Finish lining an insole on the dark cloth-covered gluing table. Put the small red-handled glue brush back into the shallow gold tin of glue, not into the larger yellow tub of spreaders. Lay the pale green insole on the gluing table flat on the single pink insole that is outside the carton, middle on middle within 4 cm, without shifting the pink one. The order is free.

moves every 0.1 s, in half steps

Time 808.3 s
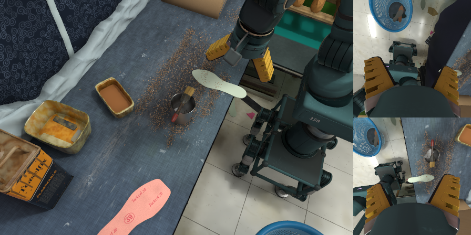C561 R541602339500600500410500544087e605548394 L619606290500600500410500544087e698549318

R500500500500500500460
R494510503500500500460
R486526511500500500460
R475546517500500500460
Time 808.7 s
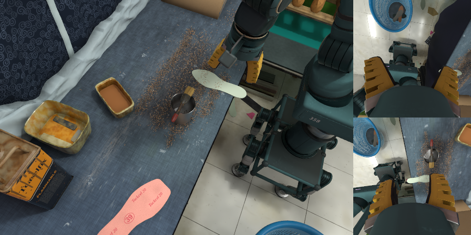C561 R539605341500600500410500544052e605548394 L619606290500600500410500544087e698549318

R466562523500500500472
R459574528
R455580531
R455582533
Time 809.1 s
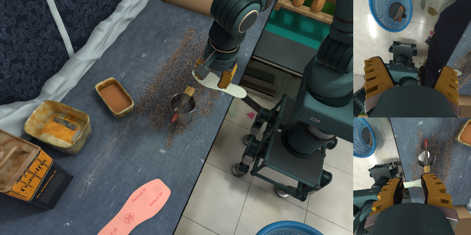C561 R530621347500600500410500543036e600551391 L619606290500600500410500544087e698549318

R455584533
R459584530
R461588528
R466586525
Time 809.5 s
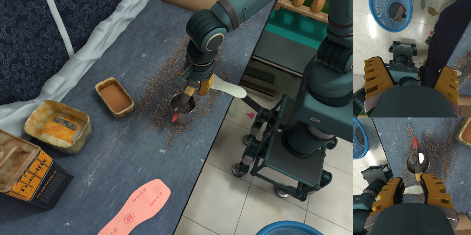C561 R521640353500600500410500543036e591556387 L619606290500600500410500544087e698549318

R473578519
R482566514
R491554506
R498534500
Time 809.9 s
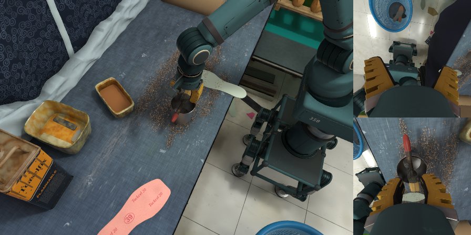C561 R518654356500600500410500543036e585561384 L619606290500600500410500544087e698549318

hold
R500500500
hold
R500500500
hold
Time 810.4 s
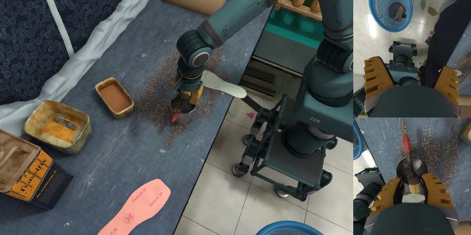C561 R518654356500600500410500544036e584561384 L619606290500600500410500544087e698549318

hold
R500510500
R500528500500498500500
R498536500
R498534500
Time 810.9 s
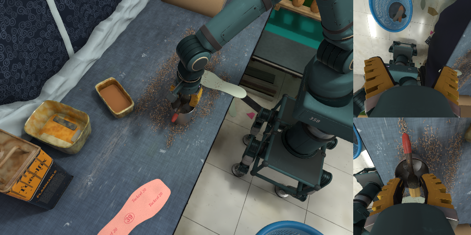C561 R518659355500600500410500543036e582563383 L619606290500600500410500544087e698549318

R500524502
R500518502
R500512500
hold
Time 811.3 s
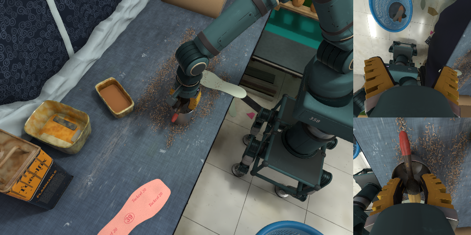C561 R518663356500600500410500543036e581564382 L619606290500600500410500544087e698549318

hold
R500502500500500500490
R500502500500500500490
R500502500500500500490
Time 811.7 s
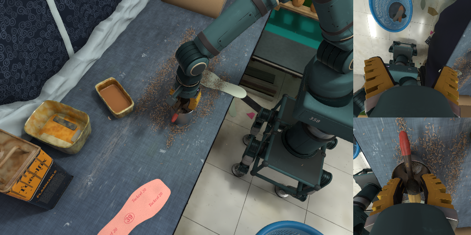C561 R518663356500600500410500543036e581564382 L619606290500600500410500544087e698549318

hold
hold
R500504500500500500492
hold
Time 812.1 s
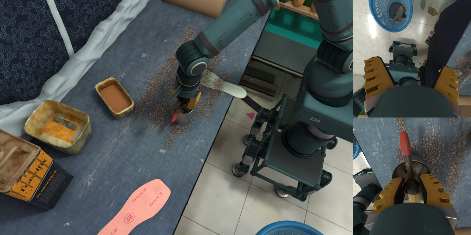C561 R518663356500600500410500543026e581564382 L619606290500600500410500544087e698549318

hold
R500502500
R500496500500500500496
R500486500
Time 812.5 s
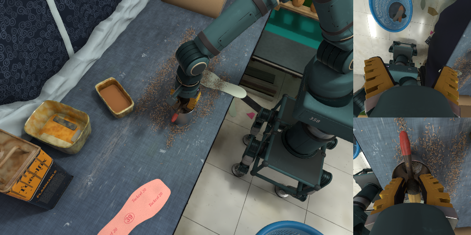C561 R518663356500600500410500543026e581564382 L619606290500600500410500544087e698549318

R500472500
R500462500
R500462498
R500466498
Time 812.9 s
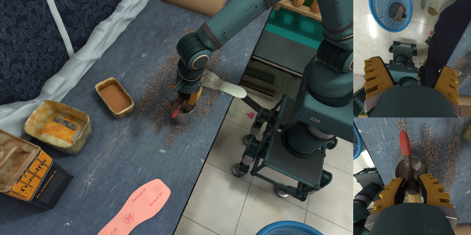C561 R518656356500600500410500543026e583561384 L619606290500600500410500544087e698549318

R500480500
R500494500
hold
hold
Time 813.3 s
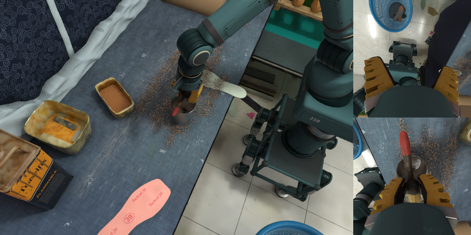C561 R518653356500600500410500543026e584561384 L619606290500600500410500544087e698549318

hold
hold
hold
hold
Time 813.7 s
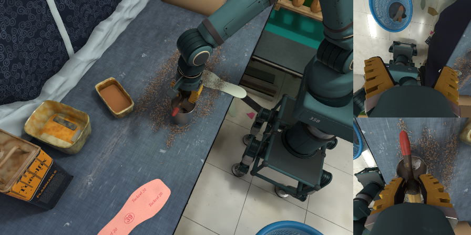C561 R518653356500600500410500543026e584561384 L619606290500600500410500544087e698549318

hold
hold
hold
hold
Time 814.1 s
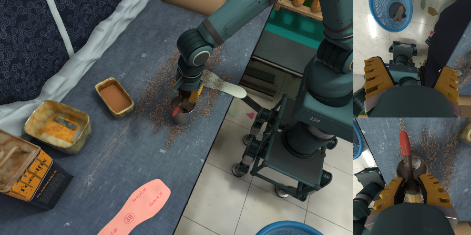C561 R518653356500600500410500543026e584561384 L619606290500600500410500544087e698549318

hold
hold
R488498502502494500500
R472496505502486502500
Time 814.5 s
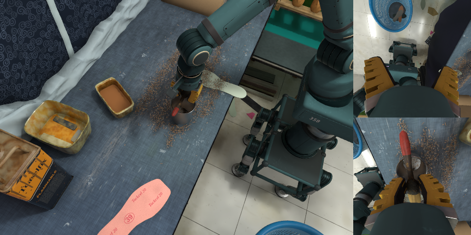C561 R517653356500600501409500541026e584561384 L619606290500600500410500544087e698549318

R458496506505478503500
R449496508505472503500
R441496509505468505500
R437496510507466505500
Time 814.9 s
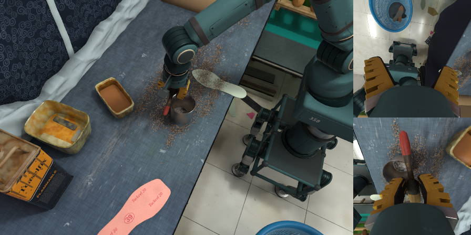C561 R506652357497600503403496522026e579566382 L619606290500600500410500544087e698549318

R437498510507466505500
R437500510505464507500
R437502510503464507500
R435502512503464507500
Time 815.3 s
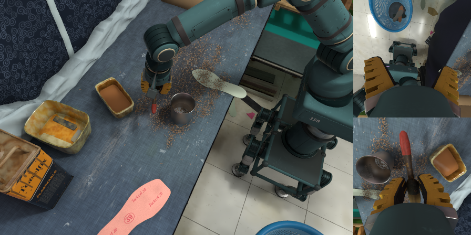C561 R492652360492599506400492496026e572574380 L619606290500600500410500544087e698549318

R435502510503464507500
R437504510504466509500
R437506510504466509500
R437510510503466507500
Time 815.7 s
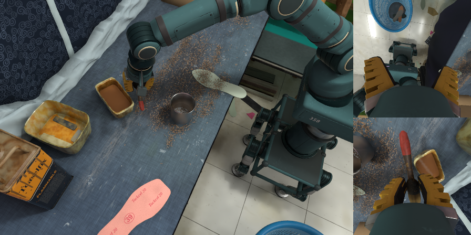C561 R479653362485599506406487470026e565583380 L619606290500600500410500544087e698549318

R437514510502464508500
R438518508502464508500
R444522507500468508500
R452528507500470508500
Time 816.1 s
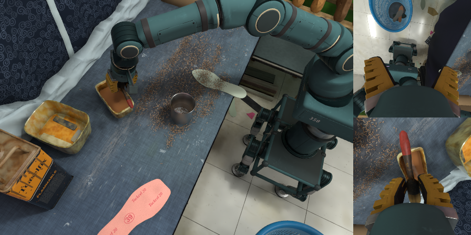C561 R466656364479598502417484447026e558597380 L619606290500600500410500544087e698549318

R464530505499478506500
R474526505501486504500
R488514502
R496504501
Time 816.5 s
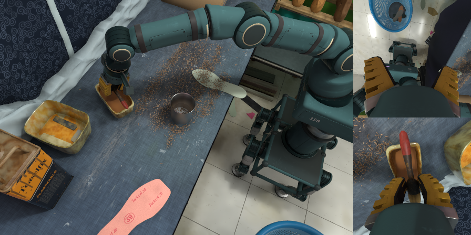C561 R460662365476597500424481437026e554606380 L619606290500600500410500544087e698549318

hold
hold
hold
hold
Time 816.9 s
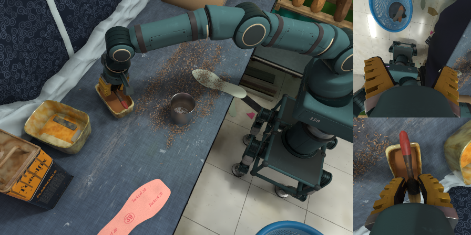C561 R460661365476597500424481437026e554606380 L619606290500600500410500544087e698549318

hold
hold
hold
hold
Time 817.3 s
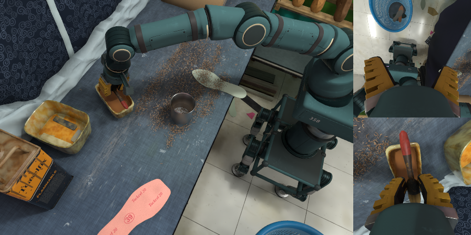C561 R460661365476597500424481437026e554606380 L619606290500600500410500544087e698549318

hold
hold
hold
hold
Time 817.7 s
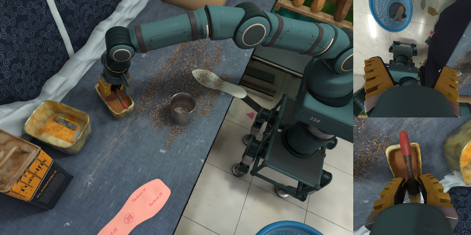C561 R460661365476597500424481437026e554606380 L619606290500600500410500544087e698549318

hold
hold
hold
hold
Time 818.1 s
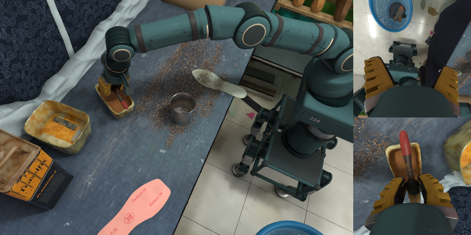C561 R460661365476597500424481437026e554606380 L619606290500600500410500544087e698549318

hold
hold
hold
hold
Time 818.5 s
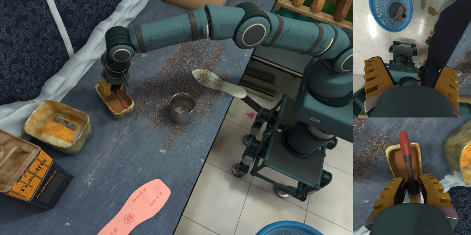C561 R460661365476597500424481437026e554606380 L619606290500600500410500544087e698549318

hold
hold
hold
hold
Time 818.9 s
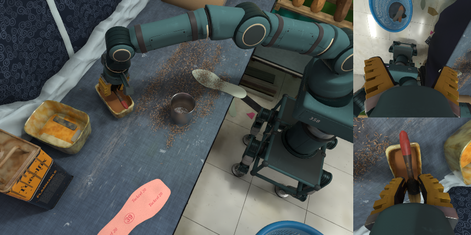C561 R460661365476597500424481437026e554606380 L619606290500600500410500544087e698549318

hold
hold
hold
hold
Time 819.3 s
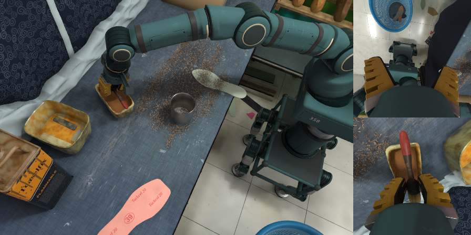C561 R460661365476597500424481437026e554606380 L619606290500600500410500544087e698549318

hold
hold
hold
hold
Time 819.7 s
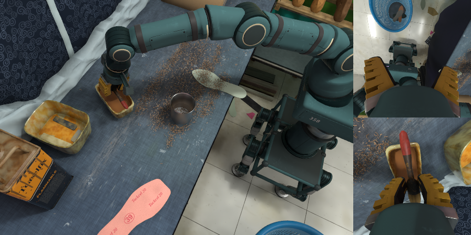C561 R460661365476597500424481437026e554606380 L619606290500600500410500544087e698549318

hold
hold
hold
hold
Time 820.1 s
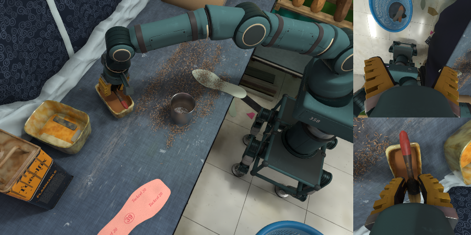C561 R460661365476597500424481437026e554606380 L619606290500600500410500544087e698549318

hold
hold
hold
hold
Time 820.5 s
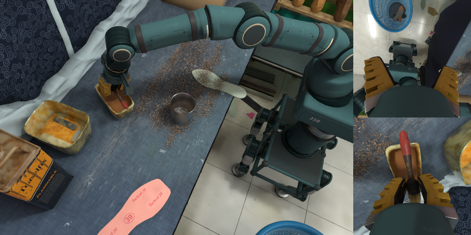C561 R460661365476597500424481437026e554606380 L619606290500600500410500544087e698549318

hold
hold
hold
hold
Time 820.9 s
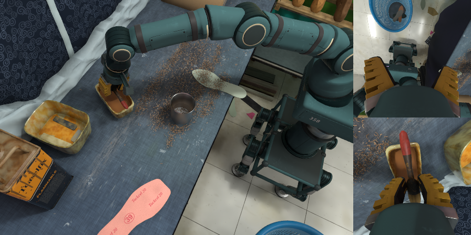C561 R460661365476597500424481437026e554606380 L619606290500600500410500544087e698549318

hold
hold
hold
hold
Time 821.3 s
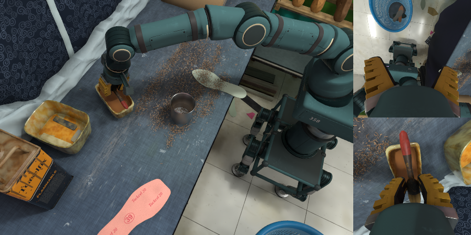C561 R460661365476597500424481437026e554606380 L619606290500600500410500544087e698549318

hold
hold
hold
hold
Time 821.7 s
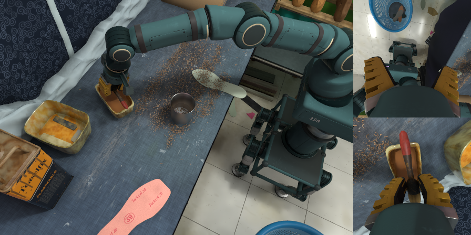C561 R460661365476597500424481437026e554606380 L619606290500600500410500544087e698549318

hold
hold
hold
hold
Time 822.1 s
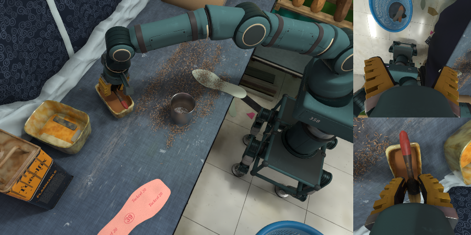C561 R460661365476597500424481437026e554606380 L619606290500600500410500544087e698549318

hold
hold
hold
hold
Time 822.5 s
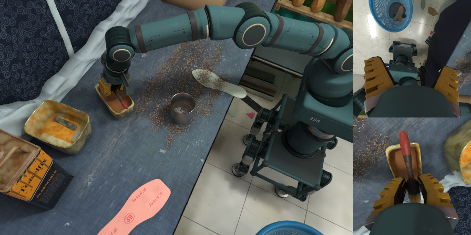C561 R460661365476597500424481437026e554606380 L619606290500600500410500544087e698549318

hold
hold
hold
hold
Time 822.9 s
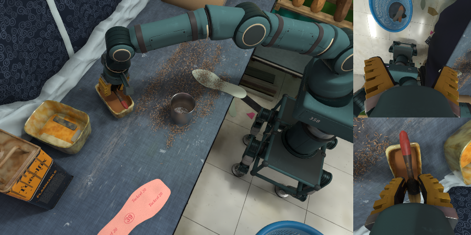C561 R460661365476597500424481437026e554606380 L619606290500600500410500544087e698549318

hold
hold
hold
hold
